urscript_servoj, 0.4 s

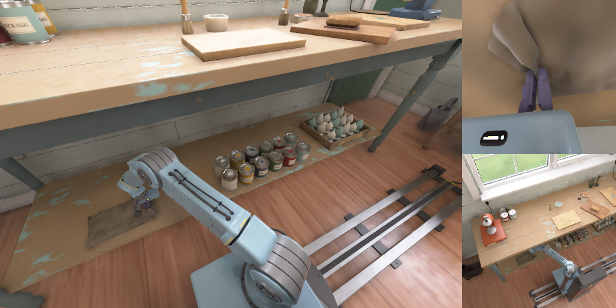R joints -29 71 8 69 -23 48 27, 594 341 218, -1 0 -100, 0 100 0, 5. Torso joints 25. Base. Camera 14 149 1016, 64 -31 -70, -43 -90 0
servoj([-0.4987, 1.2432, 0.1342, 1.1983, -0.4086, 0.8356, 0.4648])
rq_move(238)
set_torso([0.025])
set_base([0.000, 0.000, 0.0000])

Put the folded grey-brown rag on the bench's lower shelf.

servoj([-0.4986, 1.2442, 0.1343, 1.1979, -0.4085, 0.8348, 0.4649])
rq_move(148)
